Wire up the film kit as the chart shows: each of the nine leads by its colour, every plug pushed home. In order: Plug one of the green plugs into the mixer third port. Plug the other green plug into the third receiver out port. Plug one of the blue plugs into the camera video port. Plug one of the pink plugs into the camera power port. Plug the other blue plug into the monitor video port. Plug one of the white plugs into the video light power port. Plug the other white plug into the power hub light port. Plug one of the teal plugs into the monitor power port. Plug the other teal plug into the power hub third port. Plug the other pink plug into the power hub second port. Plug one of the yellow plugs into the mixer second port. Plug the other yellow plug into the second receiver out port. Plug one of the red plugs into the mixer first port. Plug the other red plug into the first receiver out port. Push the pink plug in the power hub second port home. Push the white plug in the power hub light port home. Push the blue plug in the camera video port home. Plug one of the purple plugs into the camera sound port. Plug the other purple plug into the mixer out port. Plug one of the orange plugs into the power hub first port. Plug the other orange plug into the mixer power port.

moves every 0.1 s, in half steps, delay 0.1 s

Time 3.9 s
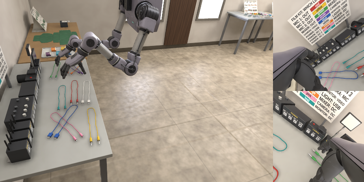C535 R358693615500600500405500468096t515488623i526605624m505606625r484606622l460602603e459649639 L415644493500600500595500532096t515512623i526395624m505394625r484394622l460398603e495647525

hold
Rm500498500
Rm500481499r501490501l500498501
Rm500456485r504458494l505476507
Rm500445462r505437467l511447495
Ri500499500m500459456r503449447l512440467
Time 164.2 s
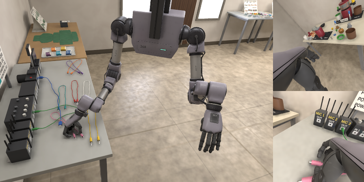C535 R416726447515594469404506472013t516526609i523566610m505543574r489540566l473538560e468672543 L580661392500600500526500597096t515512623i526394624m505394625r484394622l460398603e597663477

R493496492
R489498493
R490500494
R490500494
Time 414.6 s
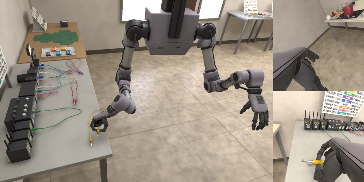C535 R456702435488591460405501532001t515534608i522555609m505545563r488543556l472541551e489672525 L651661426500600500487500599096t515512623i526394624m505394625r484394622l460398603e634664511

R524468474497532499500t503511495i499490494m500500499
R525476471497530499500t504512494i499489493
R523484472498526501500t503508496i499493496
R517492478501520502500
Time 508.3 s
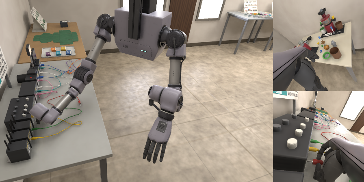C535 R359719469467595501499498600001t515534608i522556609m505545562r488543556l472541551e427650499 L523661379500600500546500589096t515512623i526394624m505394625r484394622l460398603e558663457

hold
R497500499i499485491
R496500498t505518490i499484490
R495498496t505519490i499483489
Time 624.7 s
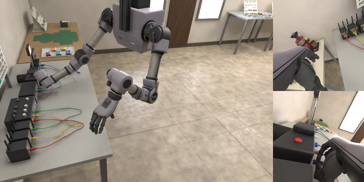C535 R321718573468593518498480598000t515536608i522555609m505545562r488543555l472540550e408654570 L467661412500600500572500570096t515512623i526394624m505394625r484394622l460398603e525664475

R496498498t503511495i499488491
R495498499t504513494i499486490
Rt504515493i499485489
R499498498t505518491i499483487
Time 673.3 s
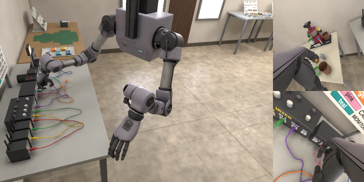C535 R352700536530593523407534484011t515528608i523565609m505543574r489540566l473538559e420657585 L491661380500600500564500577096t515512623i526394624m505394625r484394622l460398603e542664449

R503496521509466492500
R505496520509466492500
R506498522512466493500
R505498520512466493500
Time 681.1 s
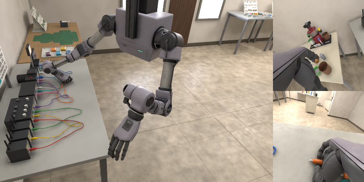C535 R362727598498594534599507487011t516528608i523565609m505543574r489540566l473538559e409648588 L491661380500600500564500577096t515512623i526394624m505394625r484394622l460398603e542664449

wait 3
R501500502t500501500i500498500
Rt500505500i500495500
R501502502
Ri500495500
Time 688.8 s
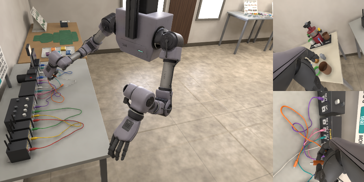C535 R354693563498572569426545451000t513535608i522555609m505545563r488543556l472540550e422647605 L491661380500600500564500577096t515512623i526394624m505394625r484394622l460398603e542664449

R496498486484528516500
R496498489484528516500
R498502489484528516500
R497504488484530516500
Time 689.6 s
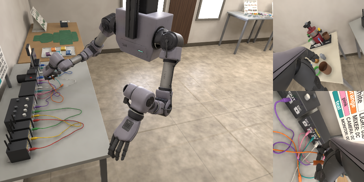C535 R353694556506587549403516482000t513535608i522555609m505545563r488543556l472540550e425653600 L491661380500600500564500577096t515512623i526394624m505394625r484394622l460398603e542664449

R496504486484528516500
R498504485484528516500
R498502485483528515500
R498504485483528515500
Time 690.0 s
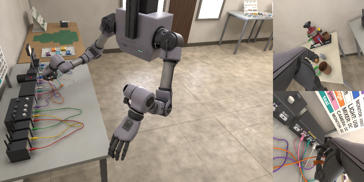C535 R352695553505593536400504502000t513535608i522555609m505545563r488543556l472540550e428657596 L491661380500600500564500577096t515512623i526394624m505394625r484394622l460398603e542664449

R499506487483528515500
R499506487483528515500
R499506487483528515500
R499504487482528517500
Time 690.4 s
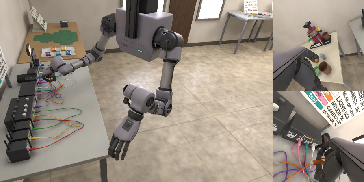C535 R352697549501597523403495524000t513535608i522555609m505545563r488543556l472540550e431660592 L491661380500600500564500577096t515512623i526394624m505394625r484394622l460398603e542664449

R499506487482526517500
R500506488483528515500
R500506488483528515500t503509495i499493496
R499506487484528516500
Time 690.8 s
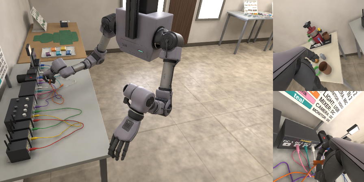C535 R351698546493599511411489545000t513535608i522555609m505545563r488543556l472540550e434663588 L491661380500600500564500577096t515512623i526394624m505394625r484394622l460398603e542664449

R499506487486530515500
R499506487487530513500
R498506485487532513500
R498508485488532512500
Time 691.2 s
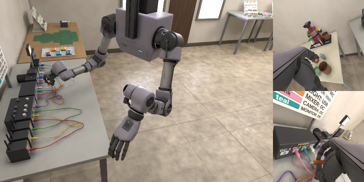C535 R351699542483599502425486565000t513535608i522555609m505545563r488543556l472540550e437666580 L491661380500600500564500577096t515512623i526394624m505394625r484394622l460398603e542664449

R500508484491532512500
R500508484491534512500
R500512484491534512500
R498514485493532511500
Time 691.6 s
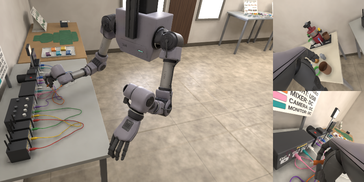C535 R350701539476597500442486580000t513535608i522555609m505545563r488543556l472540550e438668573 L491661380500600500564500577096t515512623i526394624m505394625r484394622l460398603e542664449

R498512485495534512500
R497510483495534512500
R498510480495534512500
R499510482496534514500
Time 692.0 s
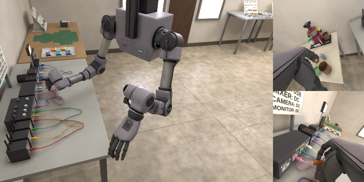C535 R349704536466594503469486594000t513535608i522555609m505545563r488543556l472540550e437669559 L491661380500600500564500577096t515512623i526394624m505394625r484394622l460398603e542664449

R499512482498534513500
R498514480499534514500
R498512480501530513500
R500512484500524512500
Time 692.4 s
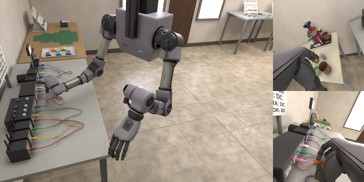C535 R349706532458590512495485599000t513535608i522555609m505545563r488543556l472540550e434668548 L491661380500600500564500577096t515512623i526394624m505394625r484394622l460398603e542664449

R499510491501518509500
R500506496501512506500
R501502497500506504500
hold
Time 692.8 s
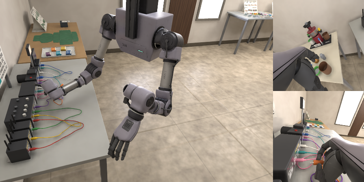C535 R348708530454587517508485598000t513535608i522555609m505545563r488543556l472540550e433666544 L491661380500600500564500577096t515512623i526394624m505394625r484394622l460398603e542664449

hold
hold
hold
hold
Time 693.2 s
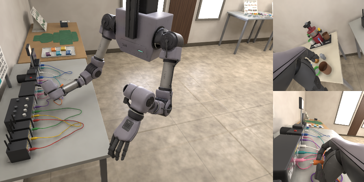C535 R349708530454587517508485598000t513535608i522555609m505545563r488543556l472540550e433666544 L491661380500600500564500577096t515512623i526394624m505394625r484394622l460398603e542664449

R497504499501502497500
R495510499500504496500
R491516496500504496500
R489522497501504495500
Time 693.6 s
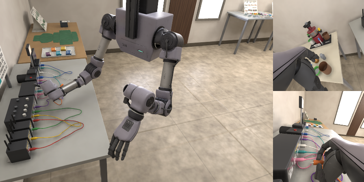C535 R348709530456588518509485598000t513535608i522555609m505545563r488543556l472540550e432666543 L491661380500600500564500577096t515512623i526394624m505394625r484394622l460398603e542664449

R488528495501504495500
R486530492500502496500
R484528493
R486524496t504510495i499491495
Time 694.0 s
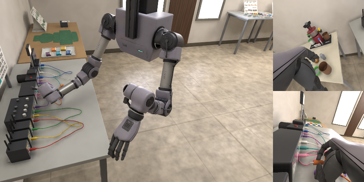C535 R345715529460589520511483598000t513535608i522555609m505545563r488543556l472540550e427662537 L491661380500600500564500577096t515512623i526394624m505394625r484394622l460398603e542664449

R489516497500500500500t504512494i499489494
R492510498t504508496i500493496
R495504499
hold
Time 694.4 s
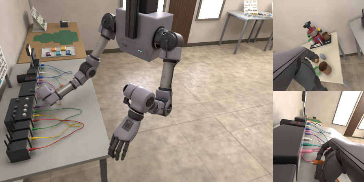C535 R343719528460589520511483598000t513535608i522555609m505545563r488543556l472540550e425661535 L491661380500600500564500577096t515512623i526394624m505394625r484394622l460398603e542664449

hold
hold
R495500499500498500500
R488500495499496503500
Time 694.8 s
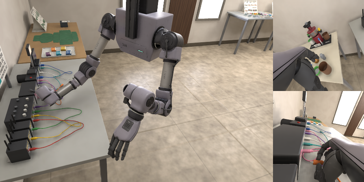C535 R343719528460589520511483598000t514535608i522555609m505545563r488543556l472540550e425660535 L491661380500600500564500577096t515512623i526394624m505394625r484394622l460398603e542664449

R485498495498494504500
R486496496498494504500
R486496496500494504500
R486498496500494504500
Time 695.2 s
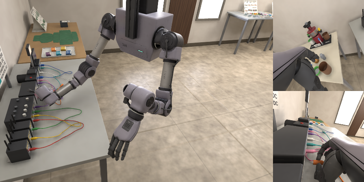C535 R340718527457589517508485599000t514535608i522555609m505545563r488543556l472540550e424660535 L491661380500600500564500577096t515512623i526394624m505394625r484394622l460398603e542664449

R491498496
hold
hold
hold
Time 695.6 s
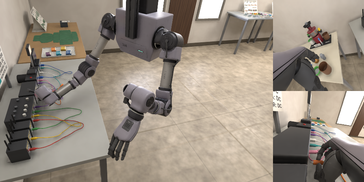C535 R338718527455588516506485599000t514535608i522555609m505545563r488543556l472540550e424660535 L491661380500600500564500577096t515512623i526394624m505394625r484394622l460398603e542664449

R500502500
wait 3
R499500498
R497502499
R496502498
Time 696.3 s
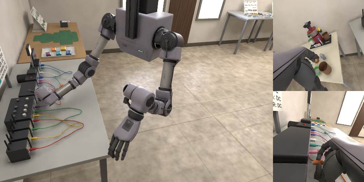C535 R338718527455588516506485599000t514535608i522555609m505545563r488543556l472540550e424660535 L491661380500600500564500577096t515512623i526394624m505394625r484394622l460398603e542664449

R496500498
R496498498
R497500499
R496500500
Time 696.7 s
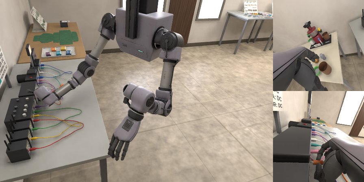C535 R337718526455588516506485599000t514535608i522555609m505545563r488543556l472540550e423659534 L491661380500600500564500577096t515512623i526394624m505394625r484394622l460398603e542664449

R496500500
hold
R496500498t502508496
hold
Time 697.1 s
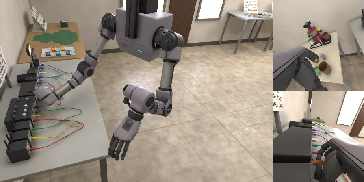C535 R336718526455588516506485599000t514535608i522555609m505545563r488543556l472540550e422658533 L491661380500600500564500577096t515512623i526394624m505394625r484394622l460398603e542664449

R496498498
R496500498t502509496i499492496
R495500499t503511495i499490495
R495500499t503513493i499488493
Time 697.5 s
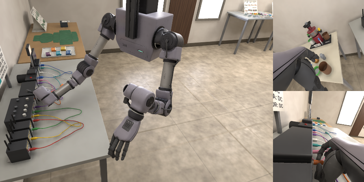C535 R336718526455588516506485599000t513536608i522555609m505545563r488543556l472540550e422658533 L491661380500600500564500577096t515512623i526394624m505394625r484394622l460398603e542664449

R499500498t504514493i499486492
Rt504516491i499485490
hold
hold
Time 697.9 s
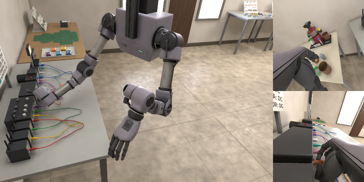C535 R336718526455588516506485599000t513536607i522555609m505545563r488543556l472540550e422658533 L491661380500600500564500577096t515512623i526394624m505394625r484394622l460398603e542664449

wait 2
Rt505516491i499484490
R499498498t505517490i499483489
R496498498
R495498496
hold
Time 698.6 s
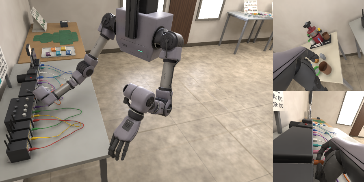C535 R336718526456588516506485599000t512536607i522555609m505545563r488543556l472540550e422658533 L491661380500600500564500577096t515512623i526394624m505394625r484394622l460398603e542664449

R495498496
hold
hold
R495498496
hold
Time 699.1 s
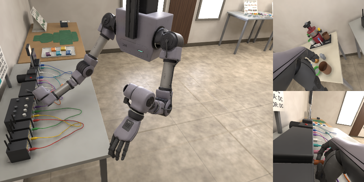C535 R336718526456588516506485599000t512537607i522555609m505545563r488543556l472540550e421657532 L491661380500600500564500577096t515512623i526394624m505394625r484394622l460398603e542664449

R492496495
R492496495
R494496494
hold
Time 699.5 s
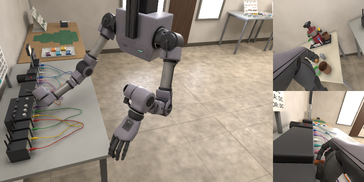C535 R335718526456588517506485599000t512537607i522555609m505545563r488543556l472540550e421657532 L491661380500600500564500577096t515512623i526394624m505394625r484394622l460398603e542664449

hold
R492498495
hold
R490498494
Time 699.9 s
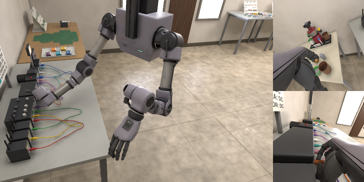C535 R335718526456588517506484599000t512537607i522555609m505545563r488543556l472540550e421657532 L491661380500600500564500577096t515512623i526394624m505394625r484394622l460398603e542664449

hold
hold
R491496493t507516491i499483488
hold
